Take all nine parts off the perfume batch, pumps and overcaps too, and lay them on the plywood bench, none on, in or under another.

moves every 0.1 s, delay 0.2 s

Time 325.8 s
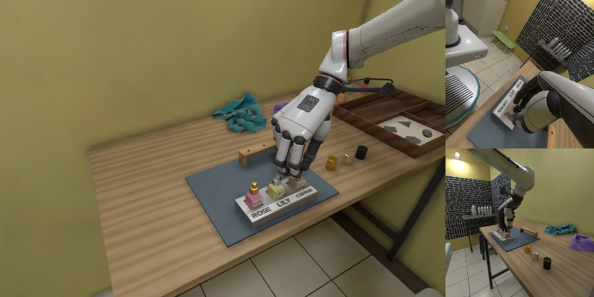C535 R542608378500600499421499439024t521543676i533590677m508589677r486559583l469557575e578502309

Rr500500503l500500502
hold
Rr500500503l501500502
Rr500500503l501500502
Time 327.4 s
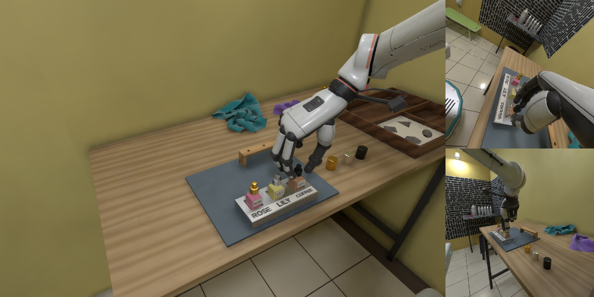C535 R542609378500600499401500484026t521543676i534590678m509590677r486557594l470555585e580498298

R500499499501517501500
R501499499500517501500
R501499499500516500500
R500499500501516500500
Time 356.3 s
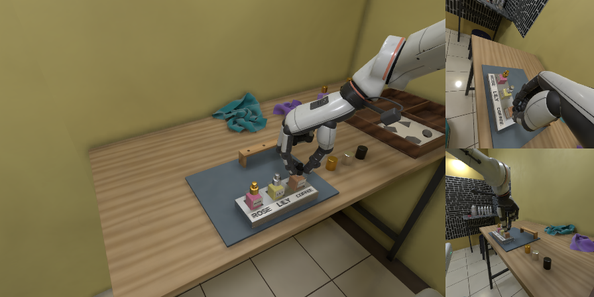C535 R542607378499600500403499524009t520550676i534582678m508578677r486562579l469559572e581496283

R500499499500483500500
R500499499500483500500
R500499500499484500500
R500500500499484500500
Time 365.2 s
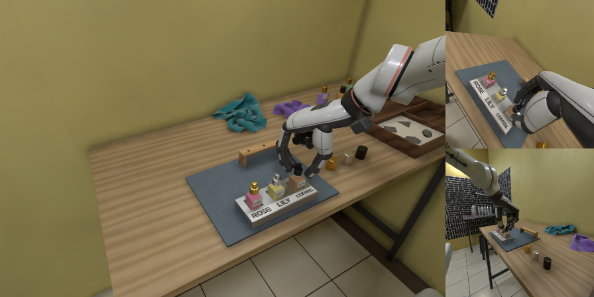C535 R542608378499600499426500567027t521543677i534591678m509591678r486557594l470555585e583496269

R500499499500517499500
R500499499501517500500
R501499500501515500500
R500499500500515499500
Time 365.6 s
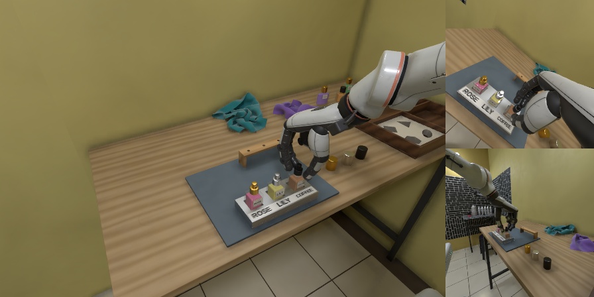C535 R542608378499600499445501584027t521543677i534591678m509591678r486557594l470555585e585497263

R500499499500515499500
R500499499500514500500
R500499500500514500500
R500500500500515499500
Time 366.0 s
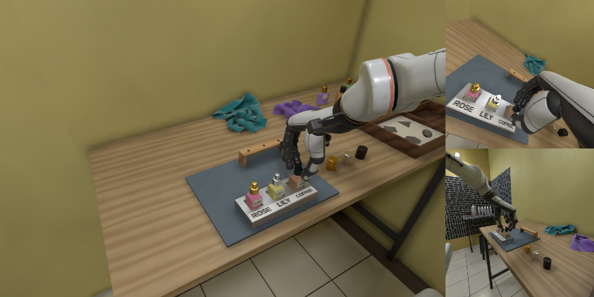C535 R542608378499600499466500594027t521543677i534591678m509591678r486557594l470555585e587497260

R500500500500516499500
R500500500500517499500
R500500500500517500500
R500500500500517500500
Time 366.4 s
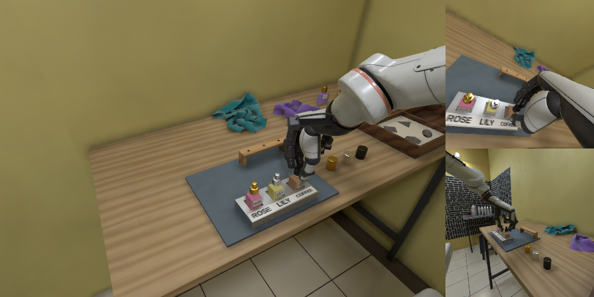C535 R542607377498600500488500599027t521543677i534591678m509591678r486557594l470555585e589497260

R500500500500516499500
R500500500499517499500
R500500501499517499500
R500500501500516499500
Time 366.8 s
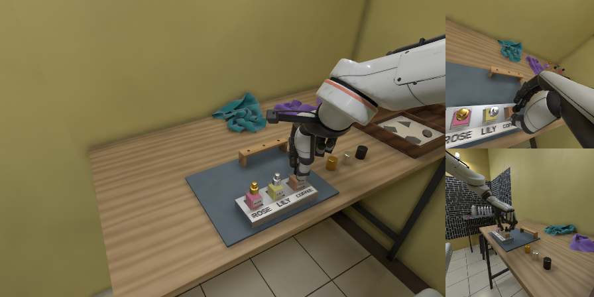C535 R542607378498600500514500599027t521543677i534591678m509591678r486557594l470555585e589497263

R500501500500516500500
R500500500499516500500
R501500500499517500500
R500500500499517500500
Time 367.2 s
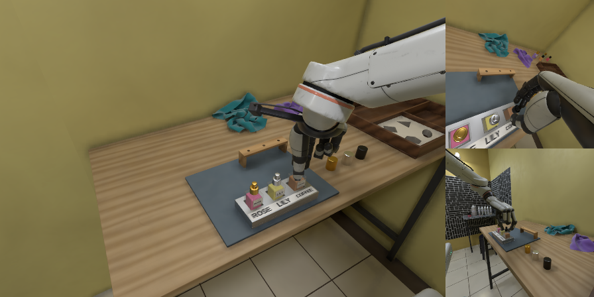C535 R542607378498600501538500592027t521543677i534591678m509591678r486557594l470555585e587496269

R501501499499516499500
R500501499499516499500
R500500499499516500500
R501500499499516500500
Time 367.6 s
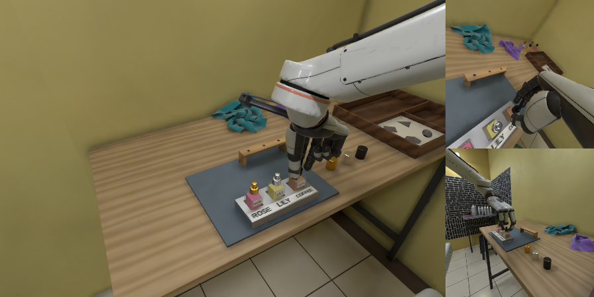C535 R542607378499600501561500579027t521543677i534591678m509591678r486557594l470555585e583495275

R501500500499517500500
R500500500499517500500
R500500500499516500500
R500500500500516499500
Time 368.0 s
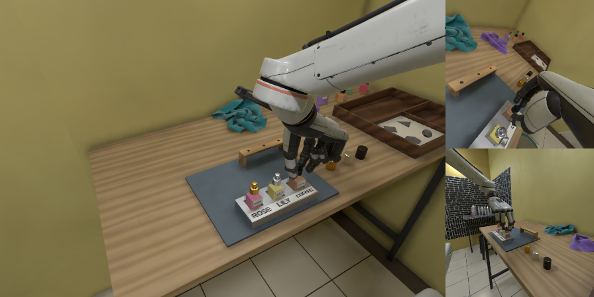C535 R542607378499600501579501561027t521543677i534591678m509591678r486557594l470555585e578496281

R500500500500516499500
R500500500499513500500
R500500500499510500500
R501500500500505500500
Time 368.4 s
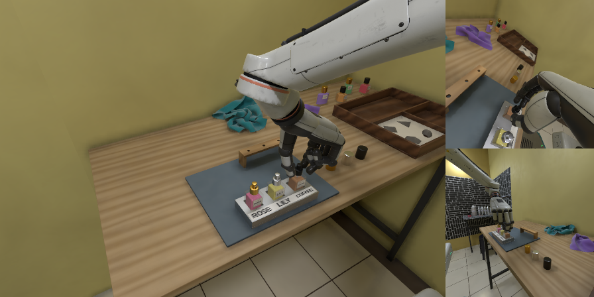C535 R542607378499600501592500540027t521543677i534591678m509591678r486557594l470555585e573496288

hold
hold
hold
hold
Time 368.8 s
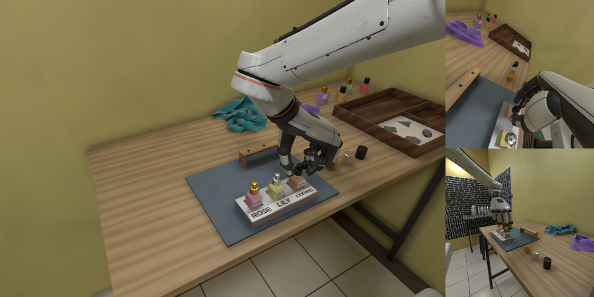C535 R542607378499600501595500531027t521543677i534591678m509591678r486557594l470555585e571497290

hold
hold
R501500501
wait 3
Rt500505500i500496500m500495500
hold
Ri500496500m500495500
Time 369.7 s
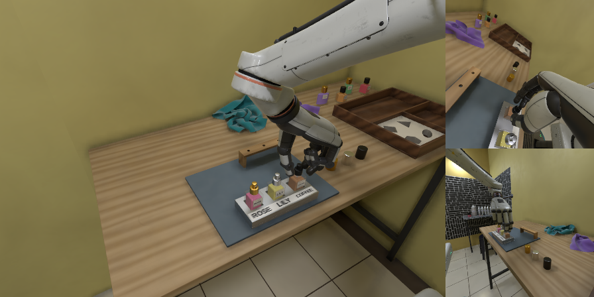C535 R542608378499600501595501531027t521543677i534591678m509591678r486557594l470555585e571497290

Rt500499500i500496500m500495500
Ri500496500m500495500
Ri500496500m500495500
Ri500496500m500495500
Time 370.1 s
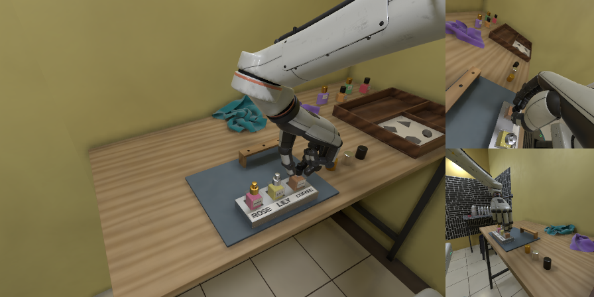C535 R542608378499600501595501531017t521546677i534585678m509583678r486557594l470555585e571497290

Ri500496500m500495500
Ri500495500m500495500
Rt500504499i500499500m500499499
Rt501512498i499497499m500497498r500500498l500500498
